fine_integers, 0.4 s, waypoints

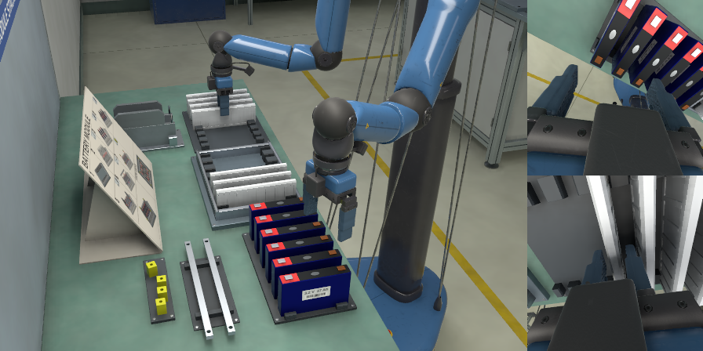R 326 -443 55, 0 0 -100, -35 -94 0, 28. L 574 359 198, 0 0 -100, 0 -100 0, 94. Base. Camera 1218 1067 895, -48 -70 -53, -82 57 0
32610,-44294,5458,30897,-5555,-28,2839,57364,35927,19810,-31415,0,6,9400,0,0,0

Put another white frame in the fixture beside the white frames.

32565,-44246,4495,30936,-5446,-1,639,57367,35927,19801,-31415,0,3,9400,-11,54,-5
